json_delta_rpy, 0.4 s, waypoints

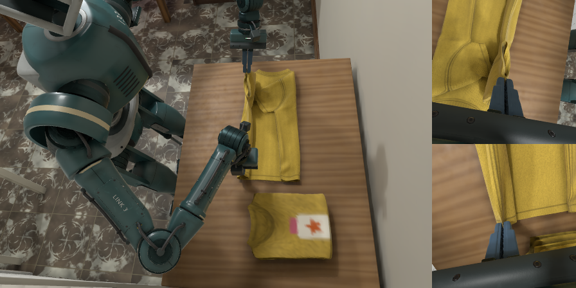R 386 -172 55, 0 0 -100, 100 -1 0, 2. L 399 160 128, -9 -46 -88, -100 0 10, 2. Base. Camera 476 -500 921, -18 43 -89, 98 8 -16

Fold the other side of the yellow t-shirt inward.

{"right": {"position": {"x": 0.7, "y": -1.1, "z": 17.2}, "rotation": {"roll": -0.4, "pitch": 3.8, "yaw": 0.0}, "grip": 0.00}, "left": {"position": {"x": -2.5, "y": 1.2, "z": 7.2}, "rotation": {"roll": -0.6, "pitch": 1.4, "yaw": -0.5}, "grip": 0.00}, "base": {"forward": -0.1, "left": 0.0, "turn_left": 0.0}}
